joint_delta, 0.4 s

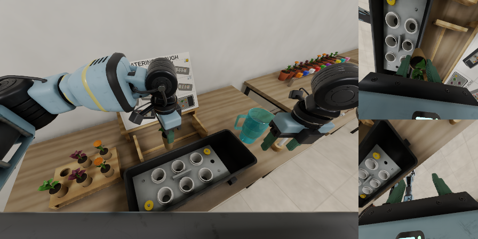R joints 116 70 -94 129 98 -93 60, 350 -303 1073, 1 0 -100, 0 -100 0, 69. L joints 104 21 -84 106 -88 96 22, 403 40 1061, 0 0 -100, 89 45 0, 40. Torso joints 490. Base. Head 0 46. Camera 130 0 1415, 70 0 -72, 0 -100 0

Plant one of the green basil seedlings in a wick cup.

R500500500500500500500500 L493350486371479486506494 B500500500
